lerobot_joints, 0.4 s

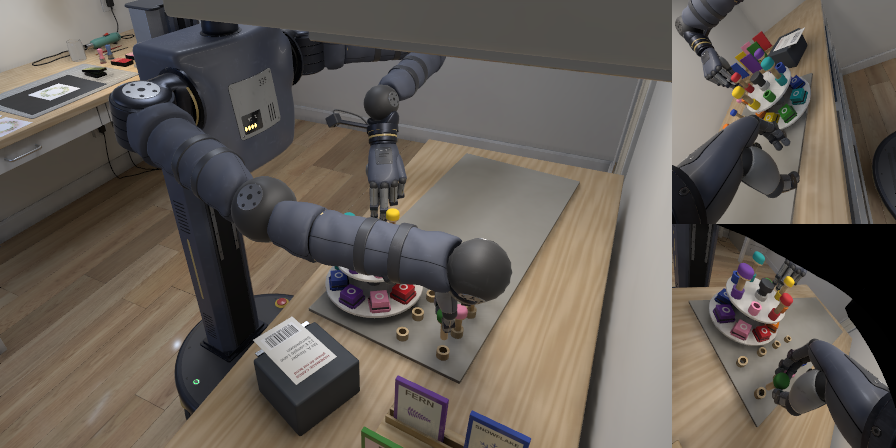R joints 79 13 -53 25 93 -106 -104, 635 -165 897, -2 4 -100, -47 88 4, 16, tips 14 30 124, 24 62 125, 6 61 125, -10 40 60, -21 40 54. L joints 90 50 -104 138 53 -52 46, 372 65 876, 0 0 -100, -58 81 0, 41, tips 16 -19 124, 23 -74 125, 6 -75 125, -10 -41 66, -22 -38 59. Torso joints 629. Base. Camera 838 -717 1479, -49 66 -58, 82 57 -4
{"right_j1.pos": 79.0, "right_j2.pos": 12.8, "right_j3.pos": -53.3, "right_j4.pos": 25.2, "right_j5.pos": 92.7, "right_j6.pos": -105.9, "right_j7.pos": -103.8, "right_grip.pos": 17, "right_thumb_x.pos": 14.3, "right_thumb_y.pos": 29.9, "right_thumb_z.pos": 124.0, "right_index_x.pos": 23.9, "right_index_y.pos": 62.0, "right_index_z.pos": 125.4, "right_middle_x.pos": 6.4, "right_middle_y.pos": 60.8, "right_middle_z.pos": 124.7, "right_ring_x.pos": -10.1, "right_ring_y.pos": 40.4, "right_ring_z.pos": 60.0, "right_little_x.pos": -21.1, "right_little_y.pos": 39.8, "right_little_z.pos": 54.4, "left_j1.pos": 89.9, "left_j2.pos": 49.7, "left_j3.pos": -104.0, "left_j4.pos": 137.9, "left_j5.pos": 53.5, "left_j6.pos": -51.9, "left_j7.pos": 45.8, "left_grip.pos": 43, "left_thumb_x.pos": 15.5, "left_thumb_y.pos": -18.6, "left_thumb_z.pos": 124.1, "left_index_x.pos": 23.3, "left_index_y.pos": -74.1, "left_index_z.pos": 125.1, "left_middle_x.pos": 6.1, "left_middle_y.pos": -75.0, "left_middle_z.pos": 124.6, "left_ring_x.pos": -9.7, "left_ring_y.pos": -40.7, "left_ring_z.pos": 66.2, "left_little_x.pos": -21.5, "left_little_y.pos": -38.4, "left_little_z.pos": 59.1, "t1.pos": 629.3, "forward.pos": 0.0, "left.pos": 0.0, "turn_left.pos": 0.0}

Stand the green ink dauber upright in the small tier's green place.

{"right_j1.pos": 78.8, "right_j2.pos": 20.3, "right_j3.pos": -53.2, "right_j4.pos": 47.7, "right_j5.pos": 100.4, "right_j6.pos": -107.6, "right_j7.pos": -86.3, "right_grip.pos": 1, "right_thumb_x.pos": 16.3, "right_thumb_y.pos": 44.9, "right_thumb_z.pos": 120.0, "right_index_x.pos": 22.9, "right_index_y.pos": 54.0, "right_index_z.pos": 123.4, "right_middle_x.pos": 6.4, "right_middle_y.pos": 55.7, "right_middle_z.pos": 122.7, "right_ring_x.pos": -10.1, "right_ring_y.pos": 41.6, "right_ring_z.pos": 56.3, "right_little_x.pos": -21.2, "right_little_y.pos": 40.9, "right_little_z.pos": 51.8, "left_j1.pos": 90.1, "left_j2.pos": 49.7, "left_j3.pos": -103.9, "left_j4.pos": 138.0, "left_j5.pos": 53.7, "left_j6.pos": -51.9, "left_j7.pos": 45.7, "left_grip.pos": 43, "left_thumb_x.pos": 15.4, "left_thumb_y.pos": -18.7, "left_thumb_z.pos": 124.1, "left_index_x.pos": 23.3, "left_index_y.pos": -74.1, "left_index_z.pos": 125.1, "left_middle_x.pos": 6.1, "left_middle_y.pos": -75.1, "left_middle_z.pos": 124.6, "left_ring_x.pos": -9.7, "left_ring_y.pos": -40.7, "left_ring_z.pos": 65.8, "left_little_x.pos": -21.4, "left_little_y.pos": -38.4, "left_little_z.pos": 59.2, "t1.pos": 628.3, "forward.pos": 0.0, "left.pos": 0.0, "turn_left.pos": 0.0}
